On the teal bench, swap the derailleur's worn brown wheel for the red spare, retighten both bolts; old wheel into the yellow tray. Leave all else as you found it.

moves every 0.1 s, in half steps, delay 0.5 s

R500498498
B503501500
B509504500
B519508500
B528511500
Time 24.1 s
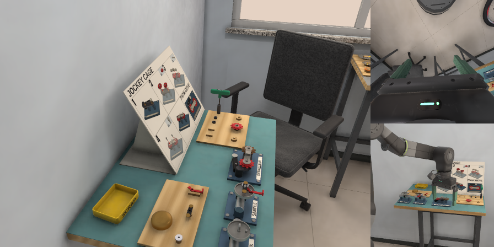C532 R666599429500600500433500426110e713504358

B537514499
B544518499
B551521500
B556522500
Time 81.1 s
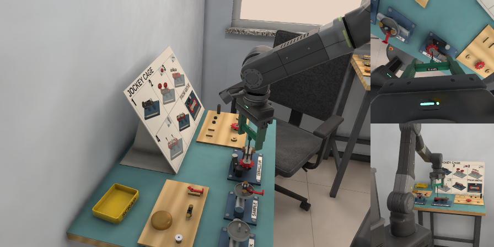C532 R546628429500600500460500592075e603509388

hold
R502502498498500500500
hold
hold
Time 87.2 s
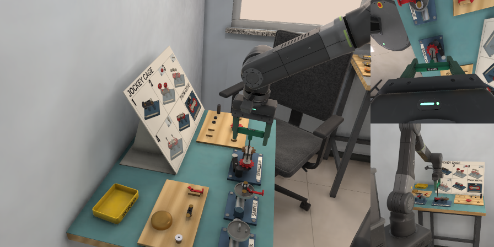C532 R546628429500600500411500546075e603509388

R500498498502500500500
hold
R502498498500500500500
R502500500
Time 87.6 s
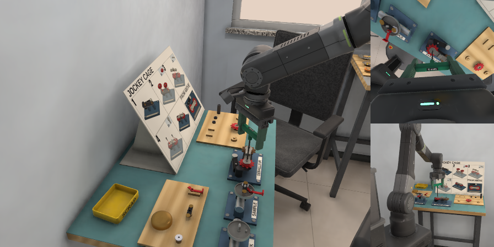C532 R546628429500600500459500591075e603509388

R502506500
R502510498
R502506498
R502502498
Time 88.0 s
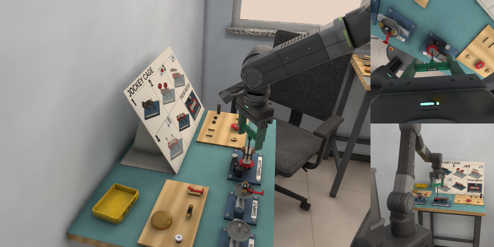C532 R546628429500600500460500592075e603509388

hold
hold
R502502498498456500500
R502502498498410500500
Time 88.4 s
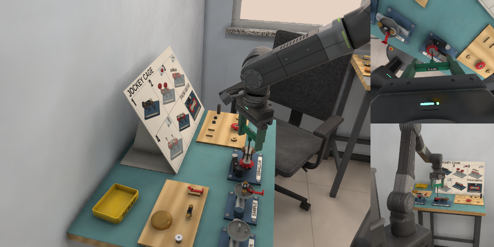C532 R546629429500600500460500592075e602509388

R502502498500394500500
R502502498500392500500
R502502500498390500500
R502502500498390500500
R502502498500392500500
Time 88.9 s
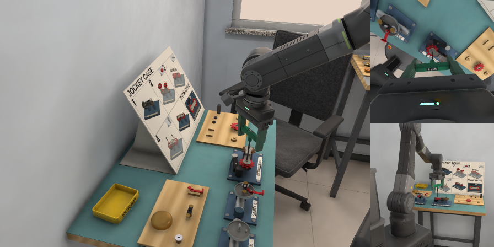C532 R546629429500600500448500586075e602510388

R500502498500392500500
R500502500500392500500
R500502500498392500500
R502502500500392502500
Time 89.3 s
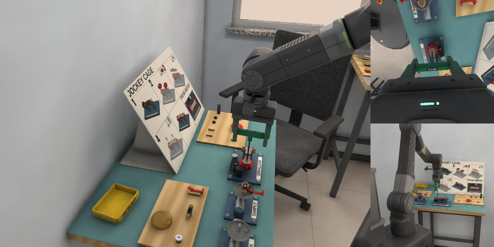C532 R546629429500600500402500521075e602509388

R502502498500392502500
R500502498500390500500
R500502500500390500500
R500502500500392502500
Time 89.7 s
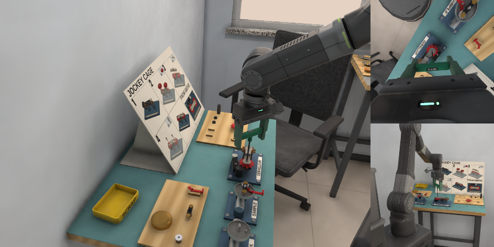C532 R546629429500600500417501444075e602509388

R500502498500392502500
R500502498500392500500
R500502498500392500500
R500502498498390502500
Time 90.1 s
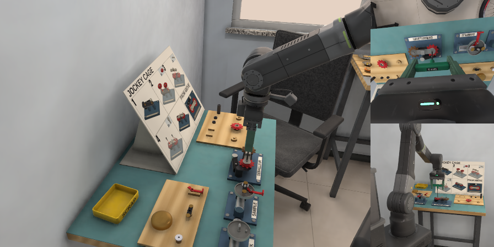C532 R546629429500600500485500401075e602509388

R500502498498390502500
R500502498498392502500
R500502498500392502500
R500502498498392502500
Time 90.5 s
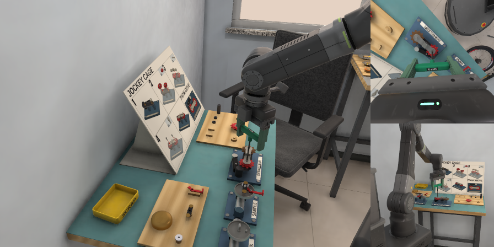C532 R546629429500600500562500421075e602509388

R500502498498392500500
R500502498498392500500
R500502498500398502500
R502496498500436502500
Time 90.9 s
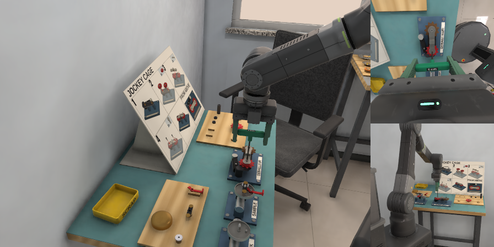C532 R546629429500600500600500492075e602509388

R502490498500484502500
R500490498498540500500
R500494498498586500500
R502500498500604500500
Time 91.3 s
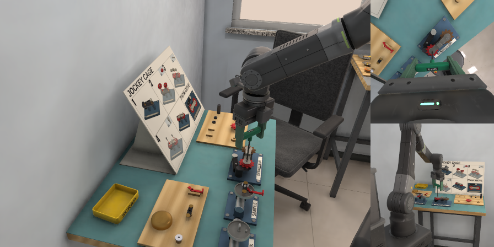C532 R546629429501600500574499567075e602510388

R502498500502606500500
R502498500502606500500
R502498498500606500500
R502500498500606500500
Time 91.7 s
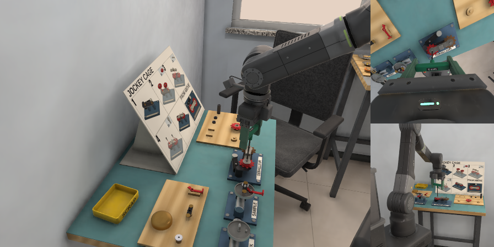C532 R546628429500600500564500576075e603509388

R502500500500608500500
R500498500500608500500
R500498498500606500500
R502498498500606500500
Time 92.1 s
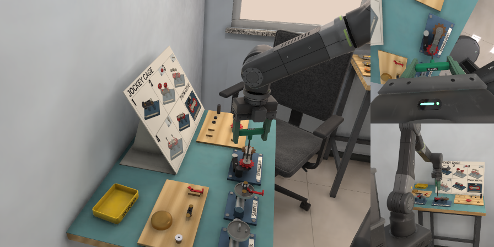C532 R546628429500600500600500507075e603509388

R502498500500608500500
R502500500500608500500
R502500498500606500500
R502498498500606500500
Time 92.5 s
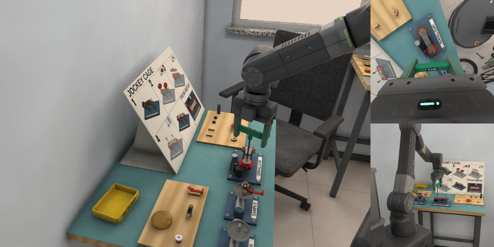C532 R546628429500600500573500432075e603509388

R502498500500608500500
R502498500500608500500
R502500498500608500500
R502500498500606500500
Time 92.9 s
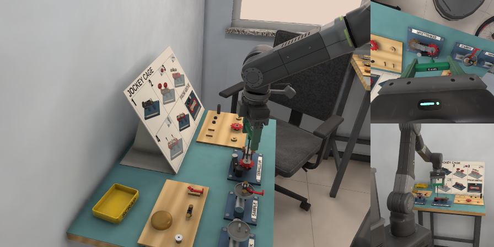C532 R546628429500600500500500400075e603509388

R502498500500606500500
R502498500500608500500
R502498498500608500500
R500498498500606500500
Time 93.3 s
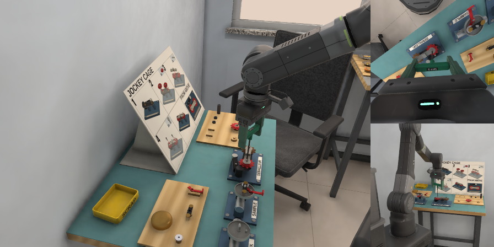C532 R546628429500600500427500432075e603509388

R500498500502606500500
R502500500502608500500
R502500498500600500500
R502498498500562500500
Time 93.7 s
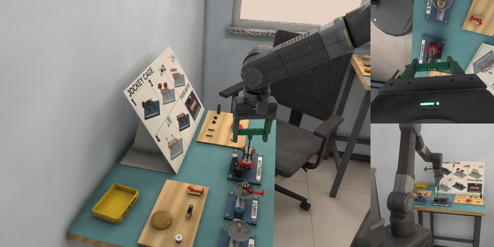C532 R546628429500600500400500507075e603509388

hold
hold
R502498500500500500500
R502500500
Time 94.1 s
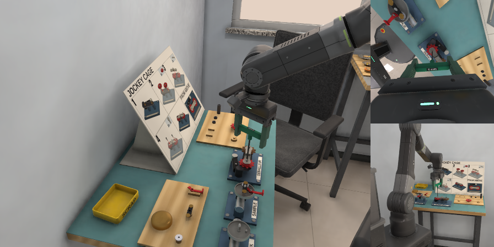C532 R546628429500600500437500577075e603509388

R502506500
R502510500
hold
R502502498
hold
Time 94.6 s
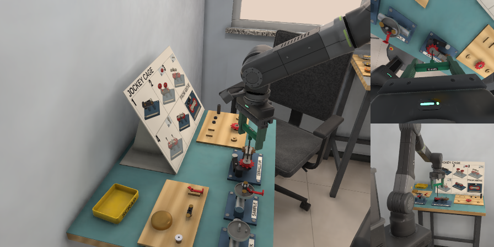C532 R546628429500600500460500592075e603509388

hold
R502502498500456500500
R502502498500410500500
R502502500500394500500
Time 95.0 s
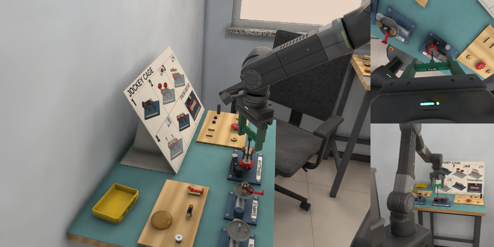C532 R546629429500600500460500592075e602509388

R502502500498392500500
R500502500498392500500
R500502500500392500500
R502502498500390500500
R502502498500390500500
